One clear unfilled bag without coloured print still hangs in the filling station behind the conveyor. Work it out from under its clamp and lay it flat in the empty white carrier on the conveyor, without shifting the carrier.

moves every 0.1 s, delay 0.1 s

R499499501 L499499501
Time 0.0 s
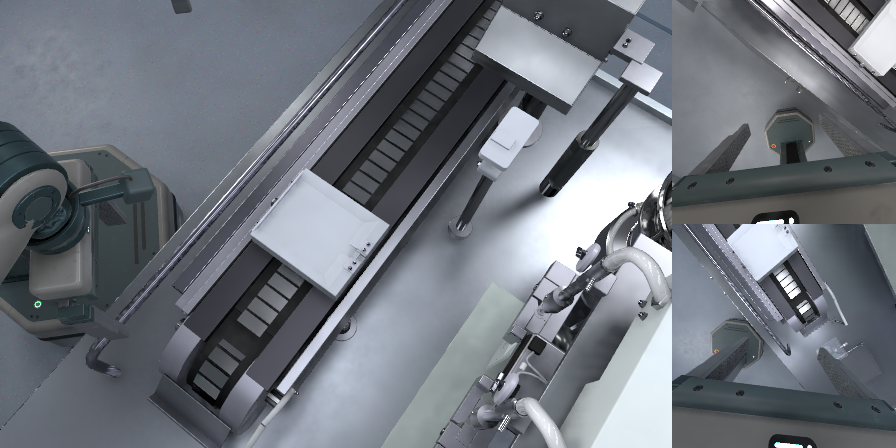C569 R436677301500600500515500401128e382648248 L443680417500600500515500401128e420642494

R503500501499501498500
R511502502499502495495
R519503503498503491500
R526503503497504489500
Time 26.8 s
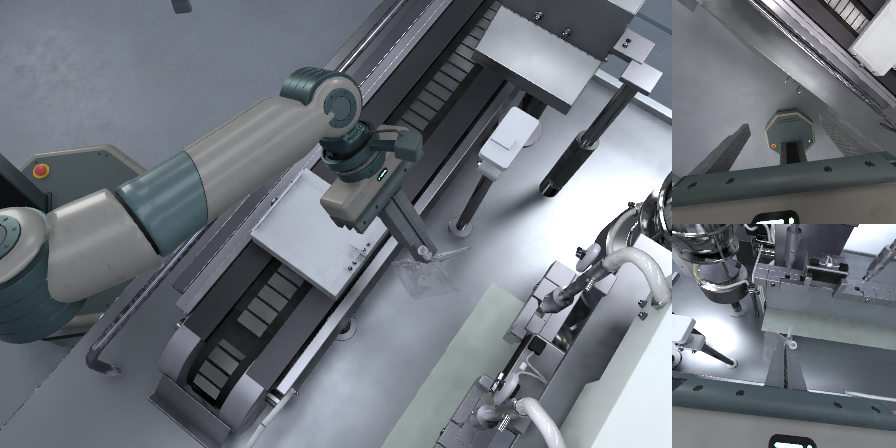C569 R530695313550578463441500419002e426637290 L443680417500600500515500401128e420642494

R494499503
R497499501501501501500
hold
hold
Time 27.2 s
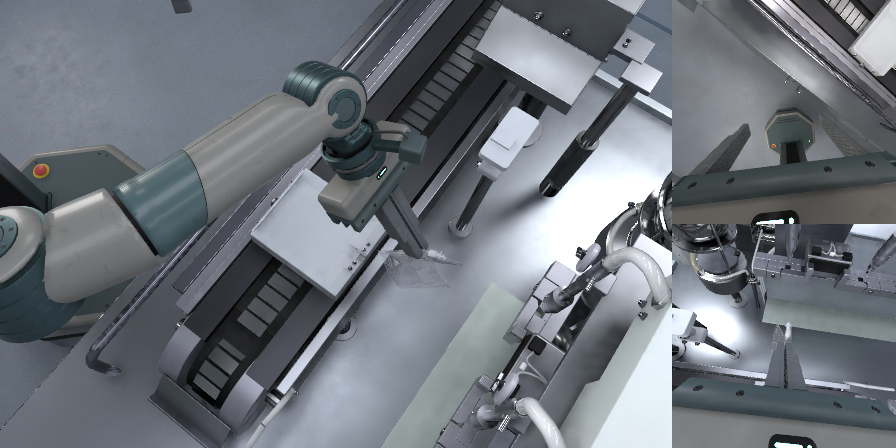C569 R527695315545583467441500420002e426636290 L443680417500600500515500401128e420642494

hold
hold
hold
hold
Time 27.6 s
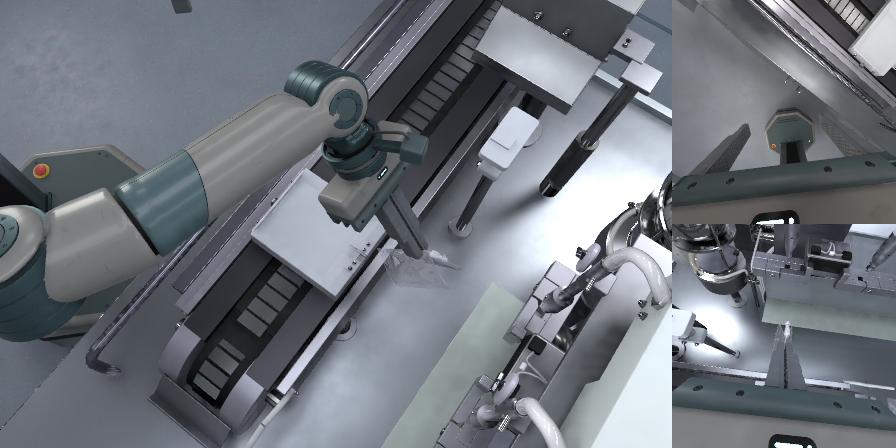C569 R527695315545583467440500420002e426636290 L443680417500600500515500401128e420642494

hold
hold
hold
hold
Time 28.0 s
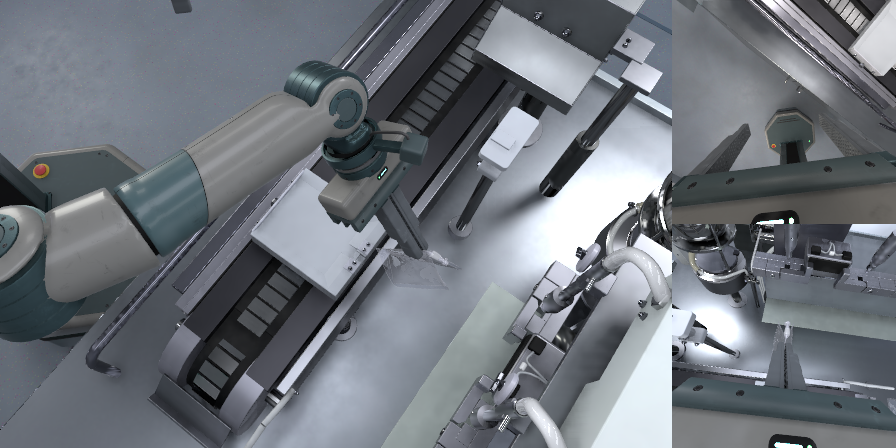C569 R527695315545583467440500420002e426636290 L443680417500600500515500401128e420642494

hold
hold
hold
hold
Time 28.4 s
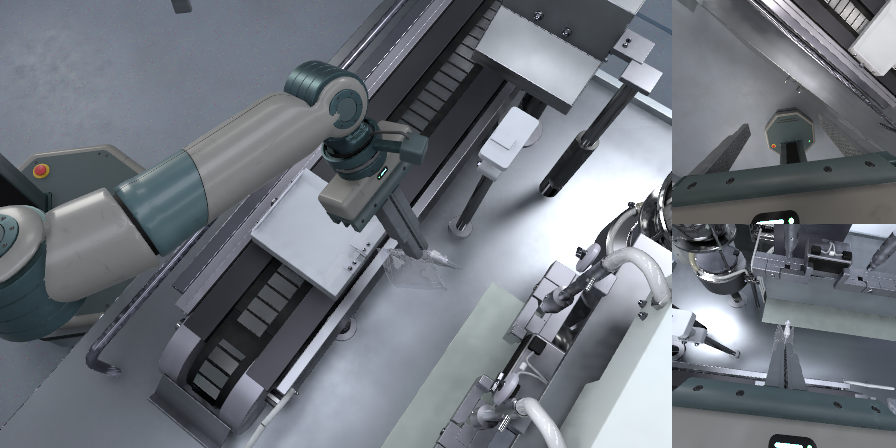C569 R527695315545583467440500420002e426636290 L443680417500600500515500401128e420642494

hold
hold
hold
hold
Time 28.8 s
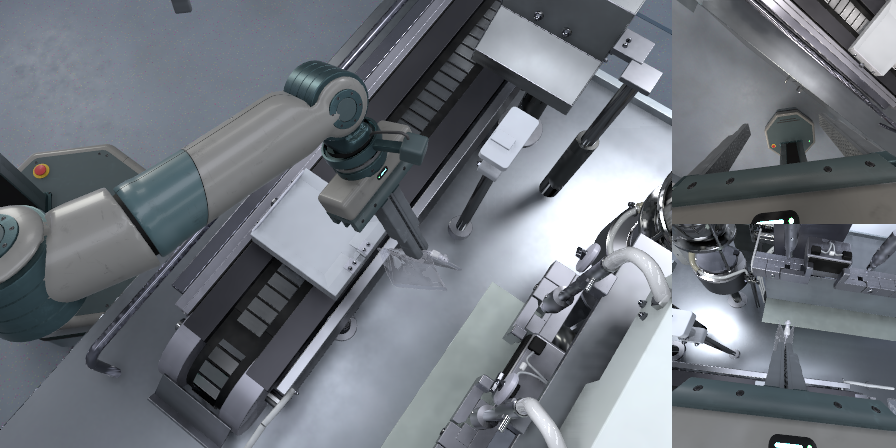C569 R527695315545583467440500420002e426636290 L443680417500600500515500401128e420642494

hold
hold
hold
hold
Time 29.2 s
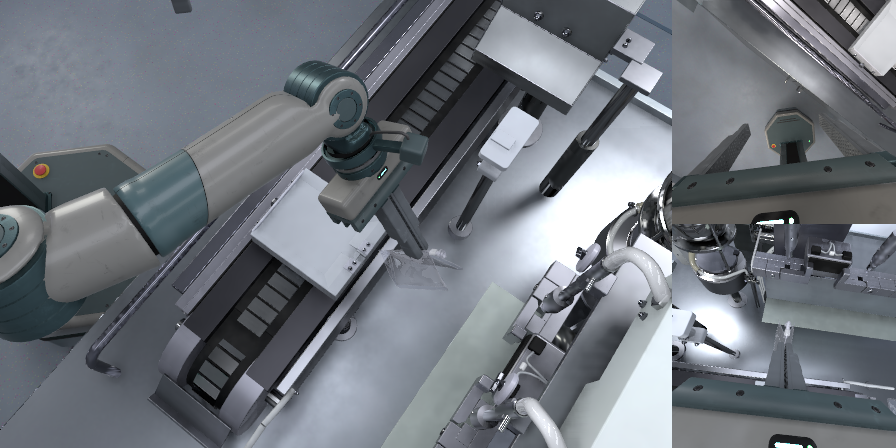C569 R527695315545583467440500420002e426636290 L443680417500600500515500401128e420642494

hold
hold
hold
hold
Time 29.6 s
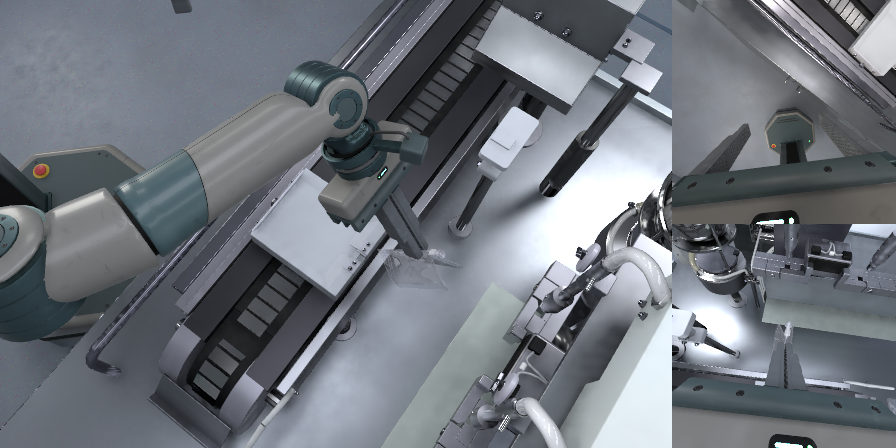C569 R527695315545583467440500420002e426636290 L443680417500600500515500401128e420642494

hold
hold
hold
hold
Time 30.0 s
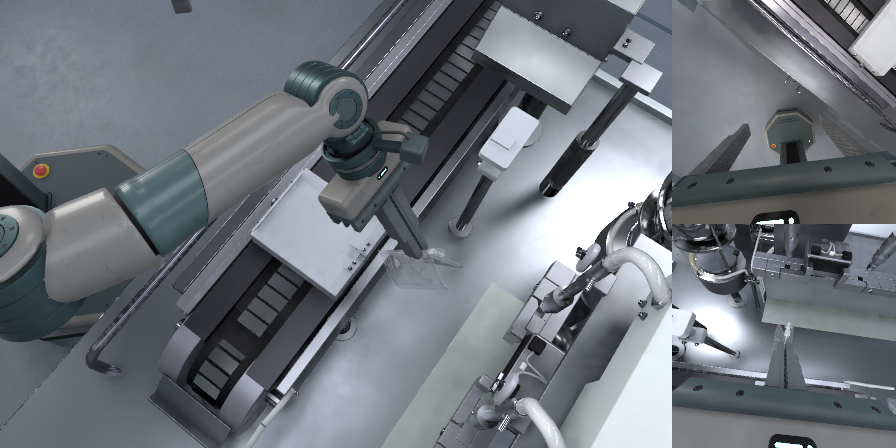C569 R527695315545583467440500420002e426636290 L443680417500600500515500401128e420642494

hold
hold
hold
hold
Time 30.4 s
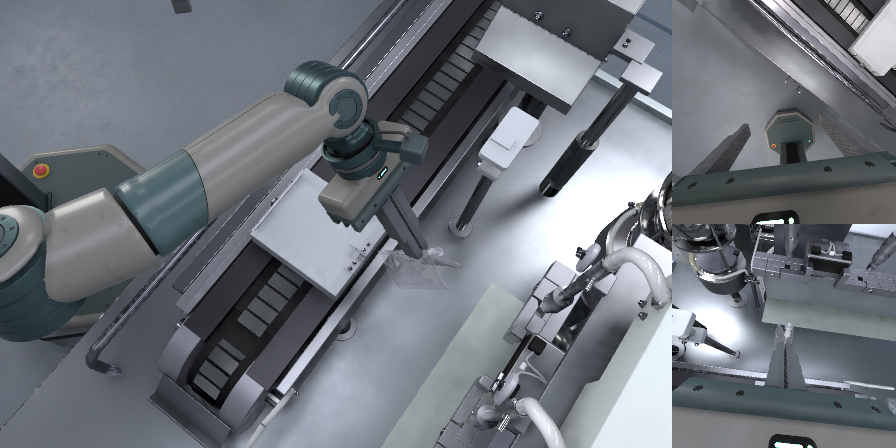C569 R527695315545583467440500420002e426636290 L443680417500600500515500401128e420642494

R493499504503500505500
R488501506507500509500
R486502507509499512500
R486504507510500513500
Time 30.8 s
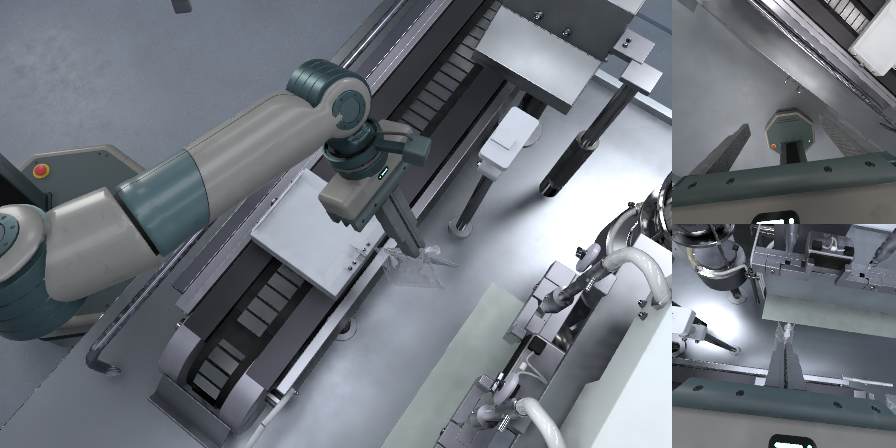C569 R525695316539587471440500420002e426637290 L443680417500600500515500401128e420642494

R487504507510500513500
R487504507509500513500
R487504507509500512500
R488504507509500512500
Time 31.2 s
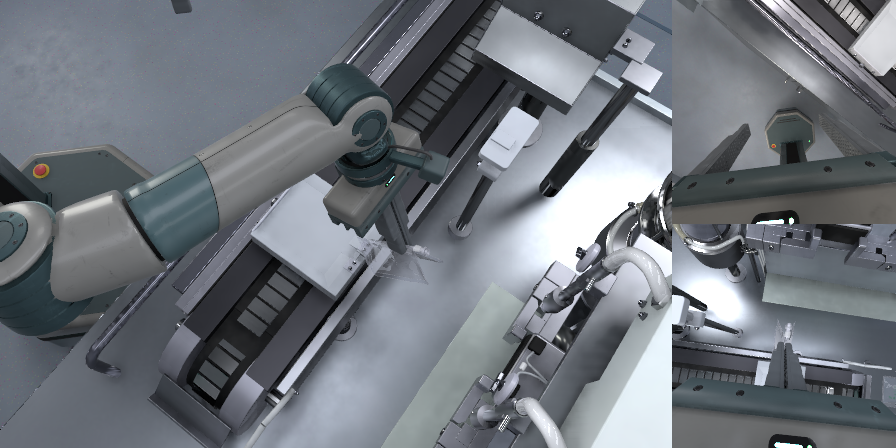C569 R522697318527594480441500420002e427638292 L443680417500600500515500401128e420642494

R488505506508500512500
R489506507508500511500
R489507507508500511500
R489508507508500510500
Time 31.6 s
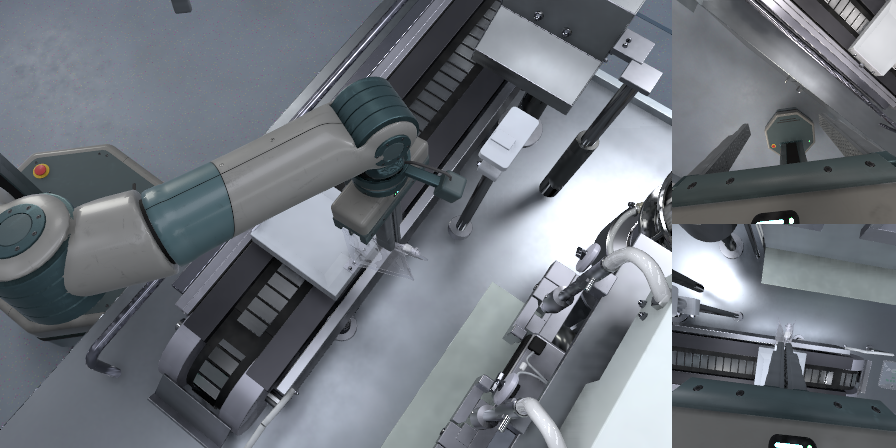C569 R518700320511599492441500420002e431641296 L443680417500600500515500401128e420642494

R489509507508500510500
R490510506507500510500
R490510505507500510500
R490511505507500510500
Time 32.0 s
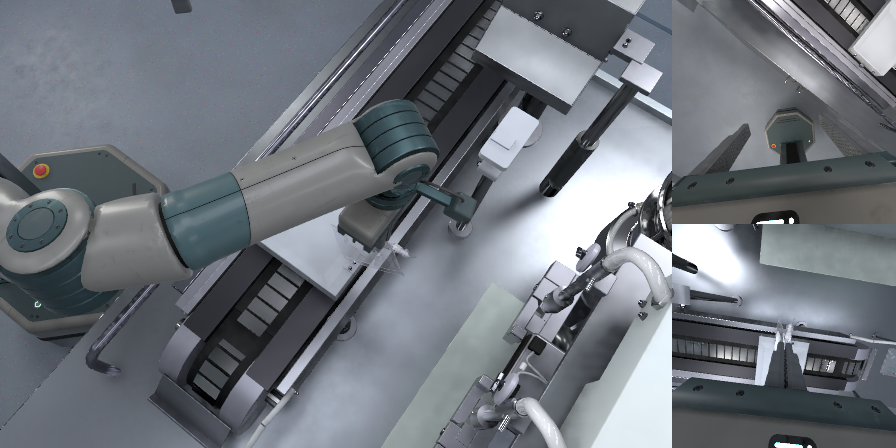C569 R515703322500600500441500420002e433644298 L443680417500600500515500401128e420642494

R490511506507500510500
R490512506507500509500
R490512506506500509500
R490512505506500508500
